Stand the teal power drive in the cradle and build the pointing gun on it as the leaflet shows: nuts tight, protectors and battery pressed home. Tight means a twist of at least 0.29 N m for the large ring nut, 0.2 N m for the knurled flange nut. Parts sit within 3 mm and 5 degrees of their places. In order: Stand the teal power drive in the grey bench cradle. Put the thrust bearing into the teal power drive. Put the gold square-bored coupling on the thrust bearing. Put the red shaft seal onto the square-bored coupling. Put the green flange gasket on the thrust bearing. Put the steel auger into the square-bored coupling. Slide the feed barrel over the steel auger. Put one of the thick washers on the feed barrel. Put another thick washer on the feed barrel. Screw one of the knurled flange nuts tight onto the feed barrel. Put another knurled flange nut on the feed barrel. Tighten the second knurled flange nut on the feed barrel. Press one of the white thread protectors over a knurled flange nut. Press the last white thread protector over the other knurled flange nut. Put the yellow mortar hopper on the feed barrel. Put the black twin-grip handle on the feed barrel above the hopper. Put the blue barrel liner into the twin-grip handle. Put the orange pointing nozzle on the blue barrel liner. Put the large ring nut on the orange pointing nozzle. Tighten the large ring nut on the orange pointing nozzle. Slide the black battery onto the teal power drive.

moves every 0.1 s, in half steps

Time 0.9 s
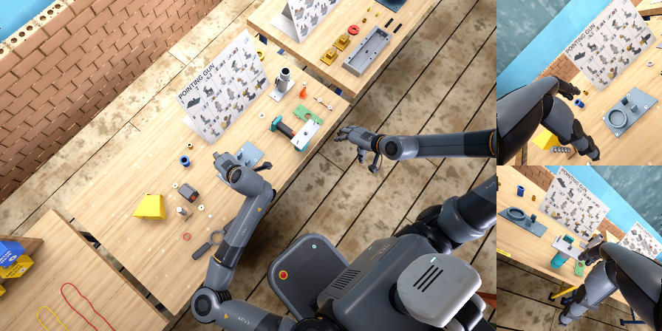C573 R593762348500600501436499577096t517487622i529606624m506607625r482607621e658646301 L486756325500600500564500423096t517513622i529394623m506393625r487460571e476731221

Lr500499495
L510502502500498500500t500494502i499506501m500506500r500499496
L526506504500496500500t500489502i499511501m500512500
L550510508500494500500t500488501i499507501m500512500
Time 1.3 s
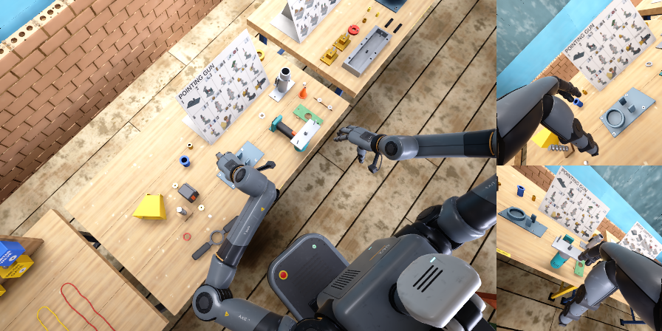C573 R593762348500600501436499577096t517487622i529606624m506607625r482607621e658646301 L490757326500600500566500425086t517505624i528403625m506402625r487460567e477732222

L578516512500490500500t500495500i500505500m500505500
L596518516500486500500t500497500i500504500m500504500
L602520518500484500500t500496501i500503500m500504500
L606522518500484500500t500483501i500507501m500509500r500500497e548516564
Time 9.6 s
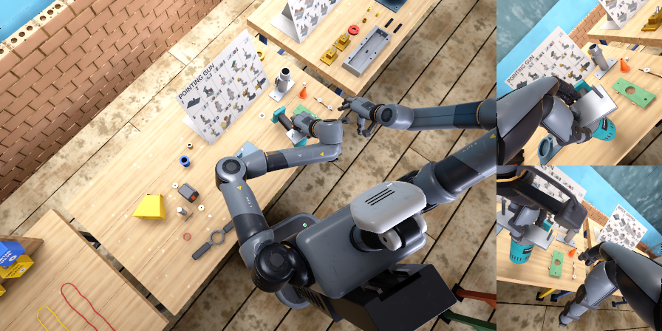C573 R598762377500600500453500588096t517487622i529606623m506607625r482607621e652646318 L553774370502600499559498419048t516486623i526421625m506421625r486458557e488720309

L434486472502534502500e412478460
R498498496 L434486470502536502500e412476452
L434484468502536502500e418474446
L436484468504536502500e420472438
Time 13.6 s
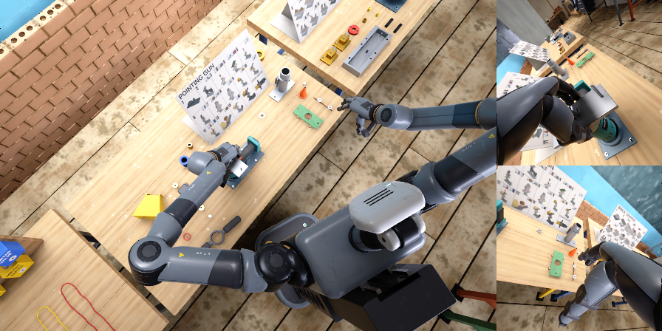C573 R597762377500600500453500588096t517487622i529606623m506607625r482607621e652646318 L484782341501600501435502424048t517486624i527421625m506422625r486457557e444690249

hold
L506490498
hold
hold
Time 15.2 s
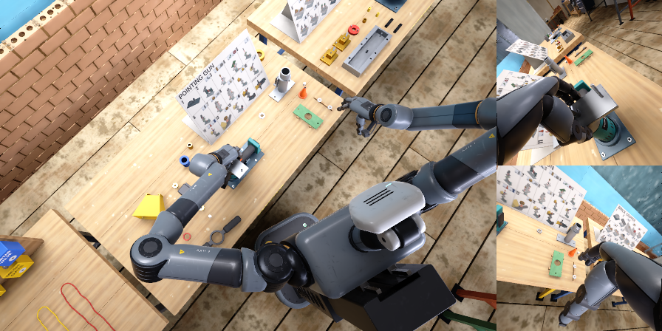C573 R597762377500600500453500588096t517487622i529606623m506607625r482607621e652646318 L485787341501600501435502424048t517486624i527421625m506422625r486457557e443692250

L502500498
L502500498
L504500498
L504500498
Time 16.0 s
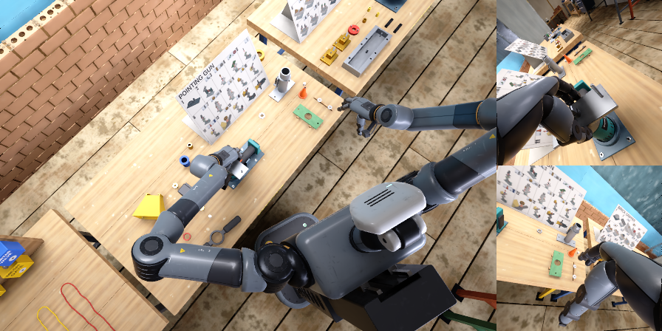C573 R597762377500600501453499588096t517487622i529606623m506607625r482607621e652646318 L485790341501600502435502424048t517486624i526421625m506422625r486457557e443694251

L500492500
hold
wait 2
L502490498
hold
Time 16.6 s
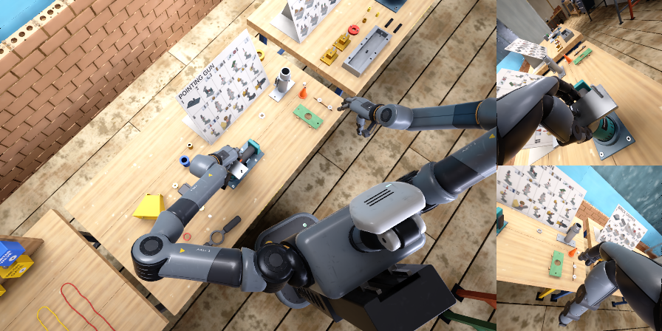C573 R597762377500600500453500588096t517487622i529606623m506607625r482607621e652646318 L484790341502600501435502424048t517486623i526421625m506422625r486457557e443694251

hold
hold
Lt504462490i499519497m500521493
L502498500500500500500t502481497i500509499m500510497
Lt500501500i500500501m500501500
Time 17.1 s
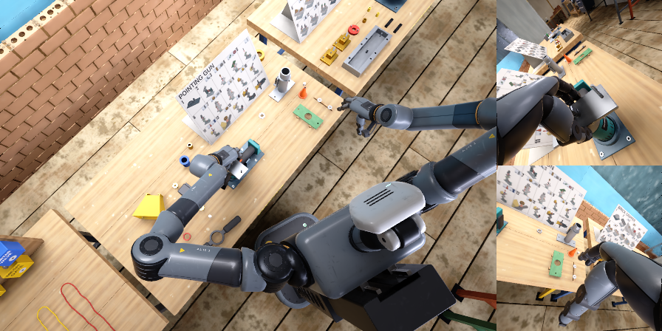C573 R597762377500600501453499588096t517487622i529606623m506607625r482607621e652646318 L484790341501600501435501424049t517486624i526421625m506422625r486457557e443694252

R502500498 Li500499500m500499500
Lt500501500i500498500m500498500
L500500498t500501500m500498500
Lt500502500i500497500m500497500
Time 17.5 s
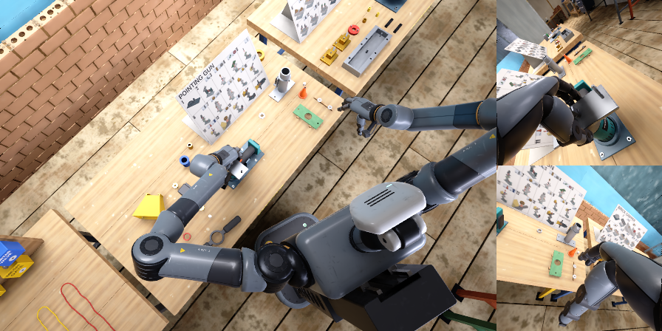C573 R597762377500600501453499588096t517487622i529606623m506607625r482607621e652646318 L484789341501600501435502424055t517490624i527418625m506419625r486457557e443694251

Lt500508499i501492499m500492499r500502504
Lt500510500i501489500m500489499r500501505
Lt500506500i501493500m500493499r500501505
Li500499500r500501505
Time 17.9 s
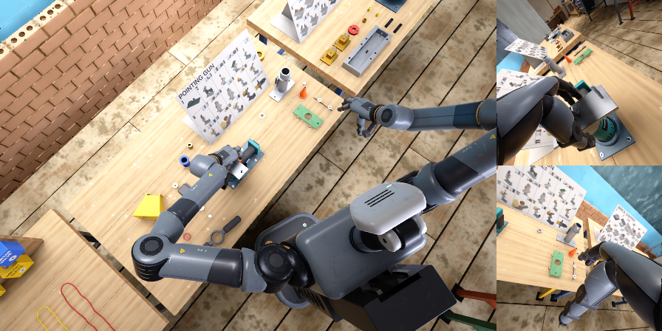C573 R597762377500600501453499588096t517487622i529606623m506607625r482607621e652646318 L485790341502600502435502424073t517499623i528408625m506409625r487458561e443694251

L500494498t500499500r500501504
L502486498i500501500r500501504
L502468500
L502448500
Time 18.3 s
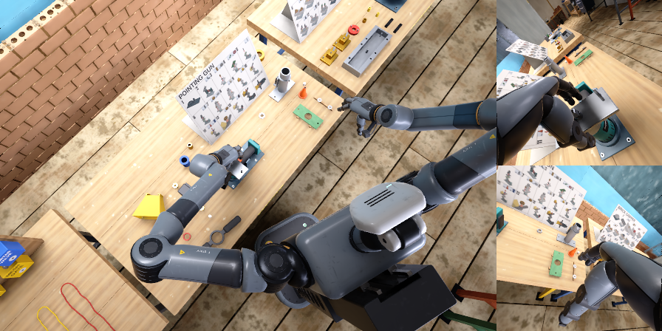C573 R597762377500600501453499588096t517487622i529606623m506607625r482607621e652646318 L485786341502600502435502424072t517498623i528410625m506409624r487460566e443692250

L500440498
L500444498500500500500
L500454500
L502468500
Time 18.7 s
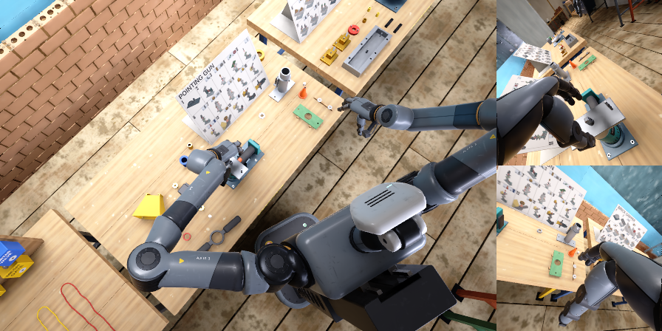C573 R597762377500600501453499588096t517487622i529606623m506607625r482607621e652646318 L485774340501600502435502424072t517498623i528410625m506409624r487460567e444688245

L500482502
hold
L500500500
hold
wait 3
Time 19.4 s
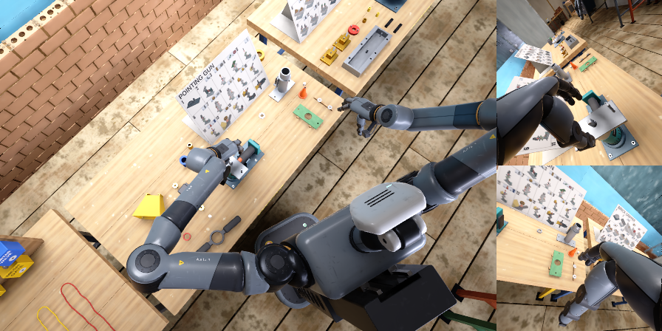C573 R597762377500600501453499588096t517487622i529606623m506607625r482607621e652646318 L485772340501600502435502424072t517498623i528410625m506409624r487460567e444687245

L498502502
hold
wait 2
Li500499500m500502500
Lt500504500i500495500m500514497
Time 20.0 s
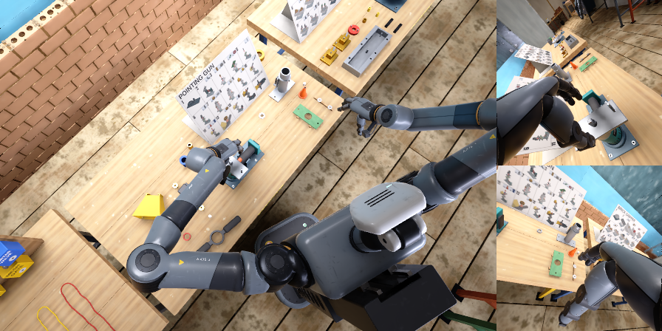C573 R597762377500600501453499588096t517487622i529606623m506607625r482607621e652646318 L485772341502600502435502424071t517498623i528409625m506410624r487460567e444687245

Lt500509500i501490500m500534482
Lt500513499i501488499m500540463
Lt501511498i501491499m500529461
Lm500513474
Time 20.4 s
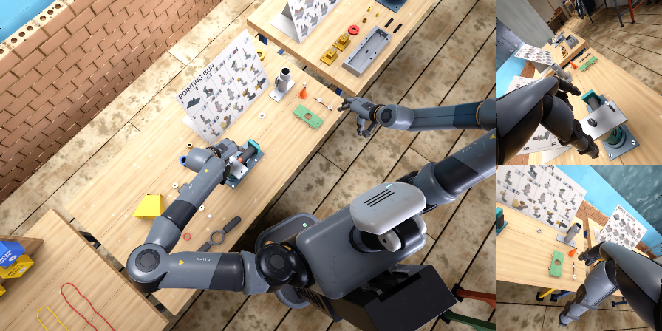C573 R597762377500600501453499588096t517487622i529606623m506607625r482607621e652646318 L485772341502600502435502424070t517511622i529395624m506454585r487460567e444687245

Lt500503499m500504490
Lm500502493
hold
hold
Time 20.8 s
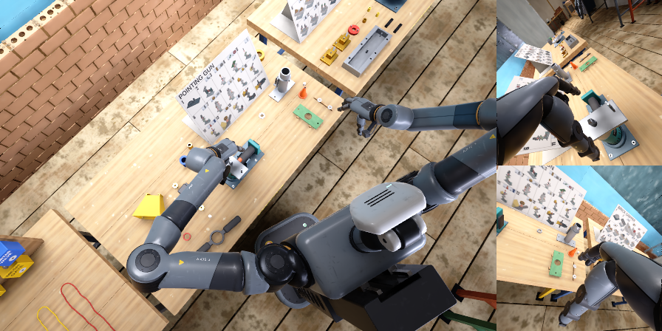C573 R597762377500600501453499588096t517487622i529606623m506607625r482607621e652646318 L485772341502600502435502424071t517513622i529395624m506457576r487460567e444687245

L502486502t500490502i500502501m500500499
L506476508t500485502i499508501
L518486520t500483498i499511501e502492522
L532504534500498500500t500487493i499512500
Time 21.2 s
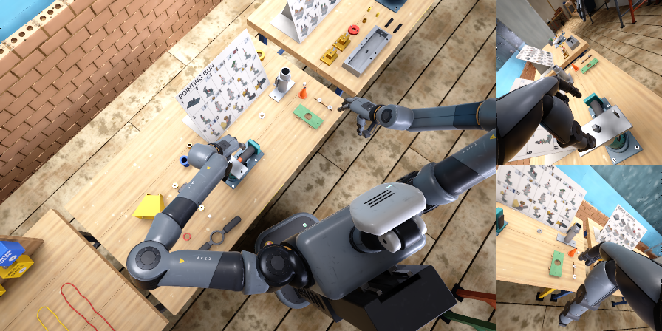C573 R597762377500600501453499588096t517487622i529606623m506607625r482607621e652646318 L487770344502600502435502424049t517496622i528405625m506456575r487460567e444686247

L546524552t500488487i499511494
L558540564500496500500t500489487i499512489
L564548570t500491491i499512485
L568548570500496502500t500497496i499510490
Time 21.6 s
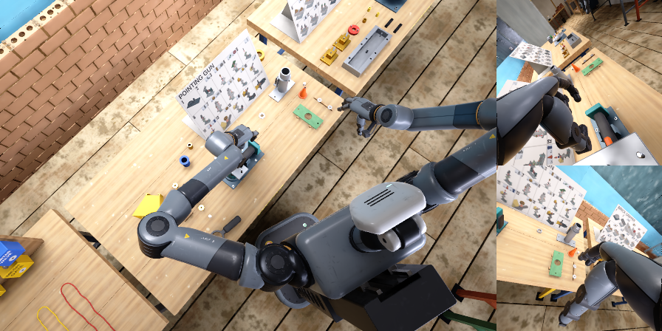C573 R597762377500600501453499588096t517487622i529606623m506607625r482607621e652646318 L500778358501600501437501422027t517483608i527422612m506456575r487460567e446692264

L568548570t500497499i500503495e528544586
Re500502500 L566548570502496500500i500502499e538546584
L566548572502496500500i500502499
L564548570t501495499i500506498m500500498r500500498
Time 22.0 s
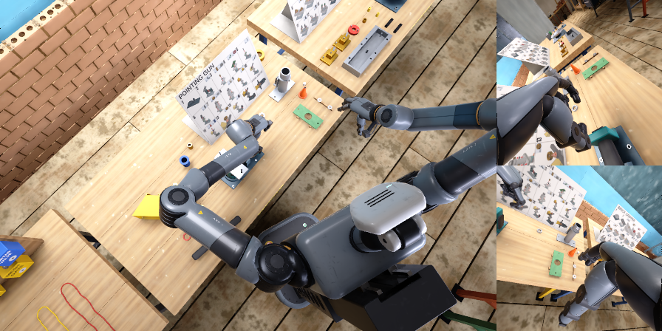C573 R597762377500600501453499588096t517487622i529606623m506607625r482607621e652646318 L514789373501600500439500421023t517481608i526426609m506456575r487460567e454702283

L564552568502496500500t500499499i500502499m500500499r500500499
L560558566502496502500t500501500i500499501m500499500r500500501
L550572554502496502500i500498501m500500501r500500501
L538582542
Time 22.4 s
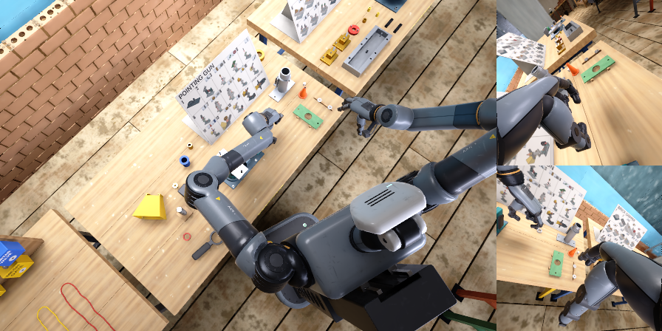C573 R597762377500600501453499588096t517487622i529606623m506607625r482607621e652646318 L526803386501600500441500419023t517481608i526427609m506456575r487460567e467714297

L524584526502498500500e554554526
L512574514502498500500
L502554506
L498536500
